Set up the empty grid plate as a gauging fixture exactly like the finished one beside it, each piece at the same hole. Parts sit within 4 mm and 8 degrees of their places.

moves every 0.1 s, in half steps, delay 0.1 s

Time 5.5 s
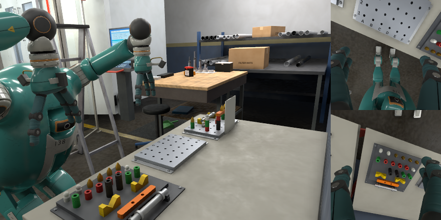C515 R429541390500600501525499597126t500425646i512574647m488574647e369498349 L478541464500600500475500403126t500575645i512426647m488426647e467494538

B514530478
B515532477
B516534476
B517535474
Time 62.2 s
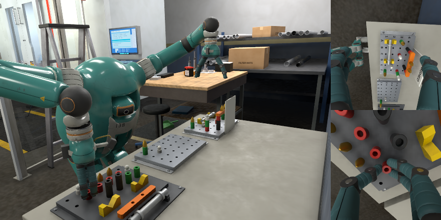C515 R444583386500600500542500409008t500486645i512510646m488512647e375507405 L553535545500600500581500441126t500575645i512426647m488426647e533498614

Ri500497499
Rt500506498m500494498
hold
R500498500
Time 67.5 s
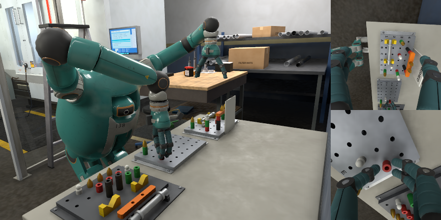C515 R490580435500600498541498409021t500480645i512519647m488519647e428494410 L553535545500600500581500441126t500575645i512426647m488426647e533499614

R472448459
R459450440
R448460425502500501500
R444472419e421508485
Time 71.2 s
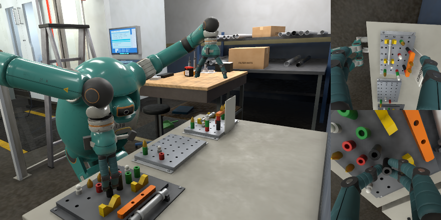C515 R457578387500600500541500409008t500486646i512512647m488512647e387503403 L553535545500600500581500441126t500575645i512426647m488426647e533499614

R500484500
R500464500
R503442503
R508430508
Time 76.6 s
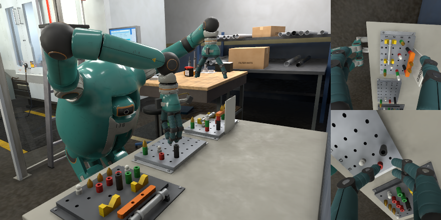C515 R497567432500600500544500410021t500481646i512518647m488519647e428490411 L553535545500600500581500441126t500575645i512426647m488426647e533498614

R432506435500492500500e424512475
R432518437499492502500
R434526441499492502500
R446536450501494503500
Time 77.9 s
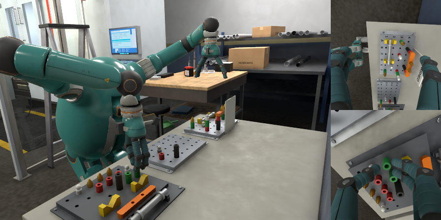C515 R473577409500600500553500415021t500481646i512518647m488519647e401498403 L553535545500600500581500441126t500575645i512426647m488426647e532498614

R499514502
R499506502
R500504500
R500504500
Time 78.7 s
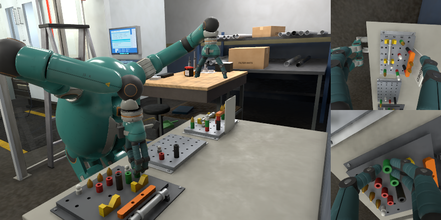C515 R473581409500600500553500415013t500485646i512515647m488515647e402499403 L553535545500600500581500441126t500575645i512426647m488426647e532498614

Rt500502499i500498499m500497499
Rt500504498i500497498m500495498
Rt500508497i500495498m500493497
Rt500510496i500494498m500492497
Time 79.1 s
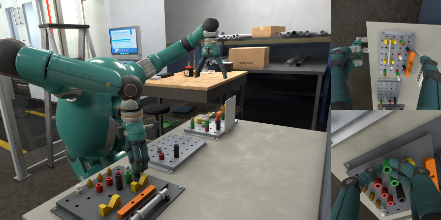C515 R473581409500600500553500415009t500486646i512512647m488512648e402499403 L553535545500600500581500441126t500575645i512426647m488426647e532498614

hold
Ri500494498m500492497
hold
hold
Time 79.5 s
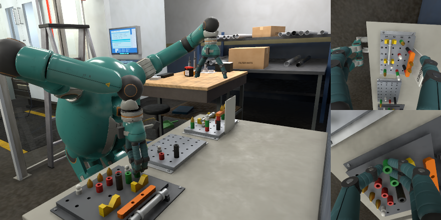C515 R473581409500600500553500415007t500487645i512511646m488512647e402499403 L553535545500600500581500441126t500575645i512426647m488426647e532498614

R500482500
R503466503e497484507
R515456520500502500500
R530454542
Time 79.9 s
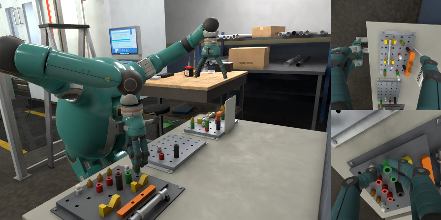C515 R473576410500600500553499415007t500487645i512511646m488512647e402498403 L553536545500600500581500441126t500575645i512426647m488426647e533498614

R543462561500504500500
R549476572502506501500
R554484576e571474522
R555488579500504500500e573472528
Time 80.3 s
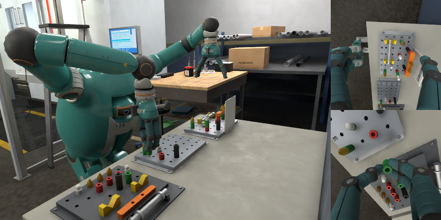C515 R483569424500600500550500413007t500487645i512511646m488512647e411493406 L553535545500600500581500441126t500575645i512426647m488426647e533499614

R555492579500506500500e574480530
R555496579e573486532
R555498579501504498500e573488537
R556498577501506498500e572490540
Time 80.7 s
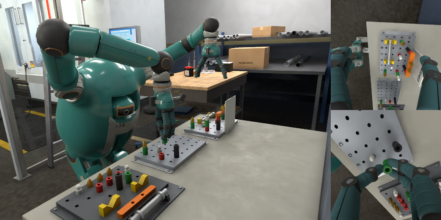C515 R495567441500600500547500412007t500487645i512511646m488512647e428488413 L553535545500600500581500441126t500575645i512426647m488426647e533499614

R555504579e572494545
R555508579500504500500
R556512577500504500500
R553518574501504498500
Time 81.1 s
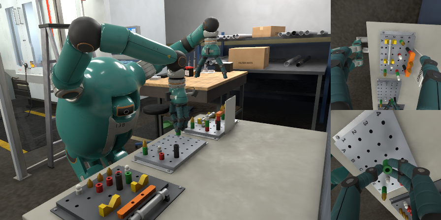C515 R509568461499600500544500410007t500487645i512511646m488512647e448487426 L553535545500600500581500441126t500575645i512426647m488426647e533498614

R542526562501504498500
R533532549501504498500e544512539
R520530529e528510525
R507520510
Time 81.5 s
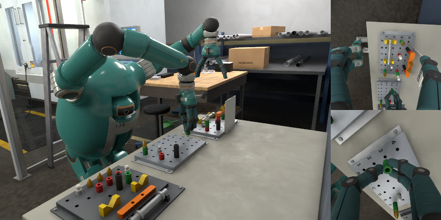C515 R516574471499600500541500409007t500487645i512511646m488512647e457490433 L553535545500600500581500441126t500575645i512426647m488426647e533498614

R500510500
hold
hold
hold
R498506499496500500500i500495498m500491496
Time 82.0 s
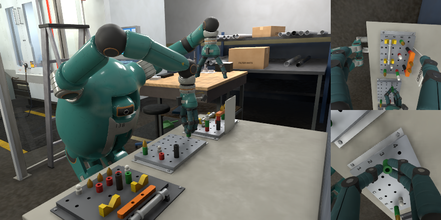C515 R517576472500600500541500409007t500487645i512511646m488512647e459491433 L553535545500600500581500441126t500575645i512426647m488426647e533499614

R496512500493500501500
R497512501
R499510502
R500510500
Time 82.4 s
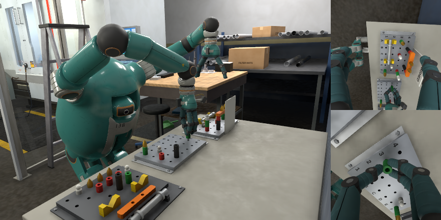C515 R516578471499600497541498409007t500487645i512511646m488512647e460491435 L553535545500600500581500441126t500575645i512426647m488426647e533499614

R500512500
R500510500
R500508500
hold
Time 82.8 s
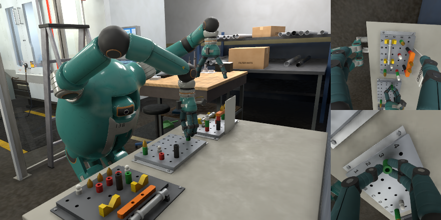C515 R516580471499600497541498409007t500487645i512511646m488512647e460492435 L553535545500600500581500441126t500575645i512426647m488426647e533499614

R500502500
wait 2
Rt500504498i500498499m500496498
Rt500499500i500500501m500499500
Rt500498500i500501500m500501500
Rt500497500i500503500m500503500
Rt500497500i500504500m500504500
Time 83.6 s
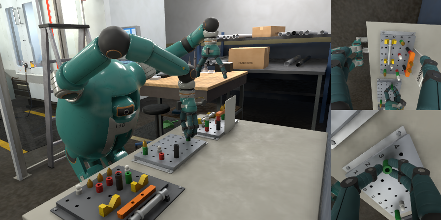C515 R516581471499600497541498409010t500486645i512512647m488513647e460493435 L553535545500600500581500441126t500575645i512426647m488426647e533499614

Rt500495500i500506500m500506500
Ri500505500
Rt500498500i500503500m500502500
hold
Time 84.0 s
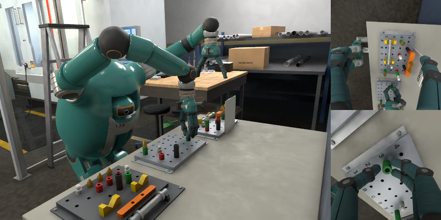C515 R516581471499600497541498409021t500480645i512518647m488519647e460493435 L553535545500600500581500441126t500575645i512426647m488426647e533499614

hold
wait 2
R500484500
R495468496
R482458477
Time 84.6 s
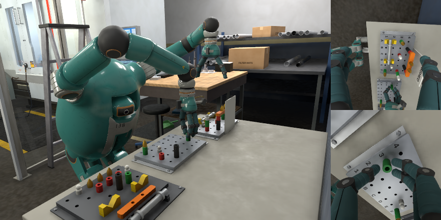C515 R516578471499600497541498409021t500480645i512518647m488519647e460492435 L553535545500600500581500441126t500575645i512426647m488426647e533499614

R463460455
R448466435e434474451
R437472424502500501500e423478446
R433478423
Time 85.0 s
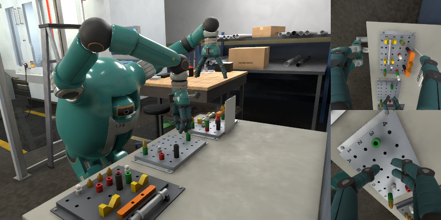C515 R507570460500600498541498409021t500480645i512518647m488519647e450487427 L553535545500600500581500441126t500575645i512426647m488426647e533498614

R432484420
R432488420
R432490420e410506456
R433492418e411506465
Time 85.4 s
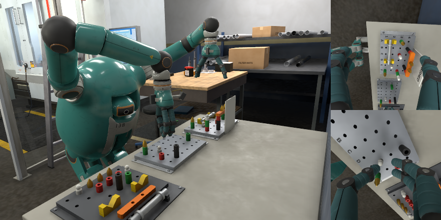C515 R492567443500600498541498409021t500480645i512518647m488519647e430486415 L553535545500600500581500441126t500575645i512426647m488426647e533498614

R432494420501500503500
R432496420
R432498420
R431502417500500500500
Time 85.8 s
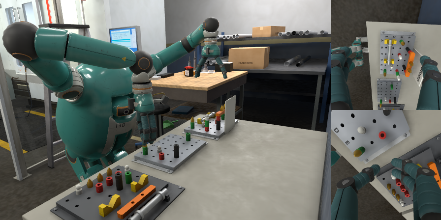C515 R477566425500600499542499409021t500480645i512518647m488519647e410490408 L553535545500600500581500441126t500575645i512426647m488426647e533498614

R431506417e415530489
R432508420e421528496
R433512423502500501500e426530498
R433522423
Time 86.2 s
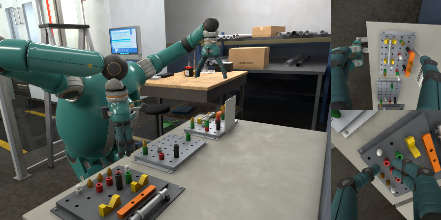C515 R462567408500600500542500409021t500480645i512518647m488519647e390496405 L553535545500600500581500441126t500575645i512426647m488426647e533499614

R438530427
R454542445
R472550468
R489542486
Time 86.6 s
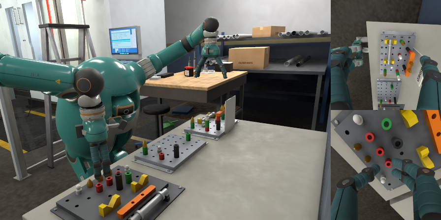C515 R450575394500600501542500409021t500480645i512518647m488519647e378503405 L553535545500600500581500441126t500575645i512426647m488426647e532498614

R497526497
hold
hold
R502500501
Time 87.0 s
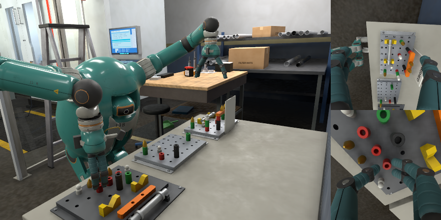C515 R449580393500600500542500409021t500480645i512518647m488519647e378505405 L553535545500600500581500441126t500575645i512426647m488426647e532498614

hold
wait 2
R500508500
R500516500
R498514499
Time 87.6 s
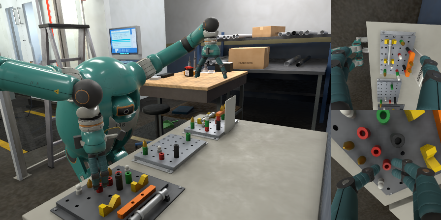C515 R449581393500600500542500409021t500480645i512518647m488519647e378505405 L553535545500600500581500441126t500575645i512426647m488426647e532498614

R500508500
R500504500
R500502500
R500502500t500504500i500496500m500495500
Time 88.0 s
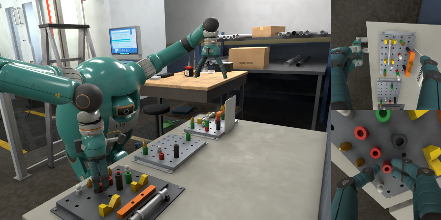C515 R449583393500600500542500409021t500480645i512518647m488519647e378505405 L553535545500600500581500441126t500575645i512426647m488426647e532498614

Rt500505500i500495500m500494500
Rt500505500i500495500m500494500
Rt500505500i500495500m500494500
Rt500505500i500495500m500494500
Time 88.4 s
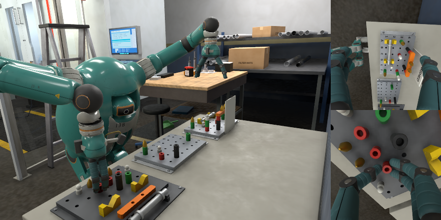C515 R449583393500600500542500409012t500485645i512514647m488514647e378505405 L553535545500600500581500441126t500575645i512426647m488426647e532498614

Rt500500499i500495500m500499499
Rt500503498i500498499m500496498
Rt500507497i500496498m500494497
Rt500511496i500495497m500492497
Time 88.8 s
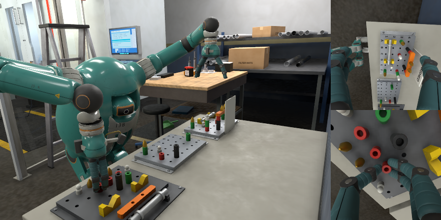C515 R449583393500600500542500409009t500485645i512512647m488512647e378505405 L553535545500600500581500441126t500575645i512426647m488426647e532498614

hold
Rt500509497
Rt500508497i500495498m500492497
hold
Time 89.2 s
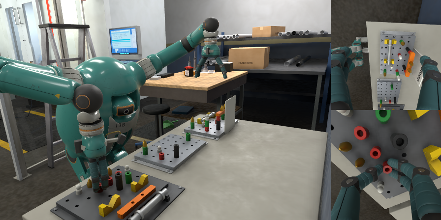C515 R449583393500600500542500409007t500487645i512511646m488512647e378505405 L553535545500600500581500441126t500575645i512426647m488426647e532498614

R500498500
R500484500
R501466503
R513452515
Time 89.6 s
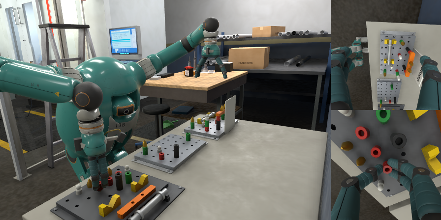C515 R449580393500600500542500409007t500487645i512511646m488512647e378505405 L553535545500600500581500441126t500575645i512426647m488426647e532498614

R528446530
R544454548
R557468564
R563480569
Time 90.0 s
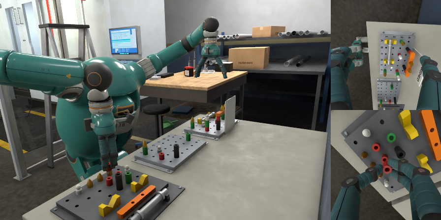C515 R456570401500600500542500409007t500487645i512511646m488512647e381502405 L553535545500600500581500441126t500575645i512426647m488426647e532498614

R564488572
R564492572e575470504
R564494572e577468510
R564498572
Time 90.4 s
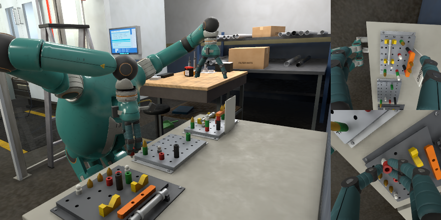C515 R471568417499600500542500409007t500487645i512511646m488512647e397496404 L553535545500600500581500441126t500575645i512426647m488426647e533498614

R564502572
R564504572
R563506571e583484525
R563508571e584484533
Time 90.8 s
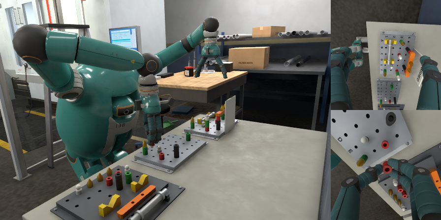C515 R487568435499600500542500409007t500487645i512511646m488512647e420490409 L553535545500600500581500441126t500575645i512426647m488426647e533498614

R564510574
R564516572
R560524568501502498500
R551530557
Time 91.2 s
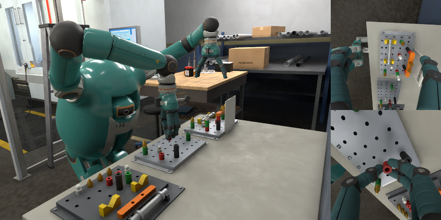C515 R499571449499600500541500409007t500487645i512511646m488512647e435490415 L553535545500600500581500441126t500575645i512426647m488426647e533498614

R539532546e554510530
R522528525
R508522508
R500514500
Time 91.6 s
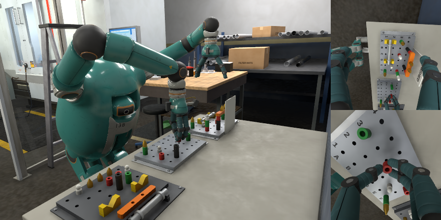C515 R506578457499600500541501409007t500487645i512511646m488512647e447493421 L553535545500600500581500441126t500575645i512426647m488426647e533498614

hold
hold
hold
R498504499498500499500
R498508499
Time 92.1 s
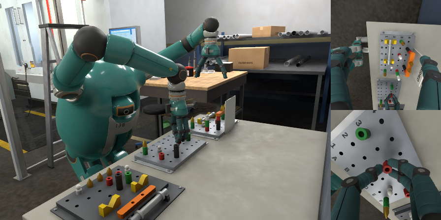C515 R506579457500600500541500409007t500487645i512511646m488512647e447493421 L553535545500600500581500441126t500575645i512426647m488426647e533498614

R497510501
R499510502
R500510500
R500510500
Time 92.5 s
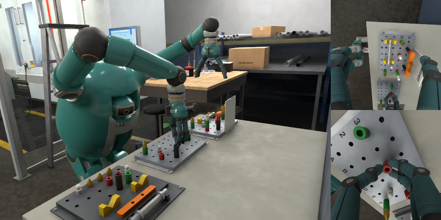C515 R506581457500600500541500409007t500487645i512511646m488512647e448493421 L553535545500600500581500441126t500575645i512426647m488426647e533498614

R500510500
R500510500
R500506500499500502500
hold
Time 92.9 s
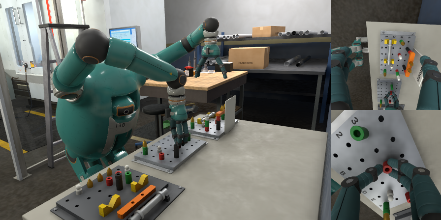C515 R506583457500600499541500409007t500487645i512511646m488512647e448495421 L553535545500600500581500441126t500575645i512426647m488426647e533498614

hold
Rt500506498i500496499m500494498
Rt500502499i500499499m500498499
Rt500499500i500501500m500501500
Rt500498500i500502500m500502500
Rt500497500i500503500m500503500
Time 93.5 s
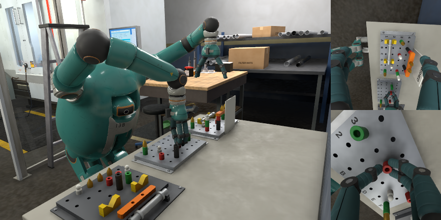C515 R506583457499600499541500409010t500486645i512513646m488513647e449495421 L553535545500600500581500441126t500575645i512426647m488426647e533498614

Rt500496500i500504500m500504500
Rt500495500i500506500m500506500
Rt500497500i500504500m500504500
hold
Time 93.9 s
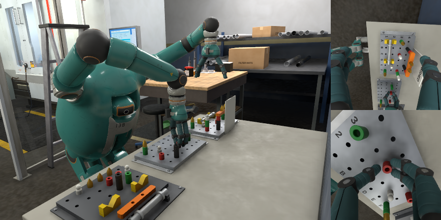C515 R506583457499600499541500409019t500481646i512517646m488518647e449495421 L553535545500600500581500441126t500575645i512426647m488426647e533498614

hold
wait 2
R499484497
R495466491
R483456475
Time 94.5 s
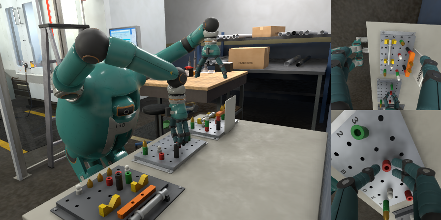C515 R506580456499600499541500409021t500481646i512519646m488519647e448494421 L553535545500600500581500441126t500575645i512426647m488426647e533498614

R469454456e445476476
R459458438e432478470
R452466431
R450474425
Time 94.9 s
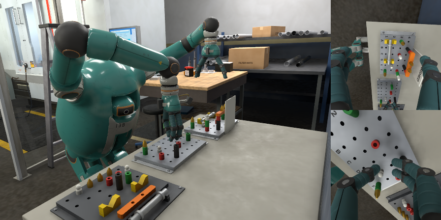C515 R498571446500600499541499409021t500481646i512519646m488519647e437490416 L553535545500600500581500441126t500575645i512426647m488426647e532498614

R449480423
R447484422
R446488424e425506478
R446492424
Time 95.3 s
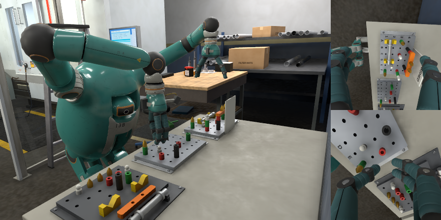C515 R487567429500600499541500409021t500481646i512519646m488519647e420491409 L553535545500600500581500441126t500575645i512426647m488426647e532498614

R446494424
R447498422
R447502422502500501500
R447506422
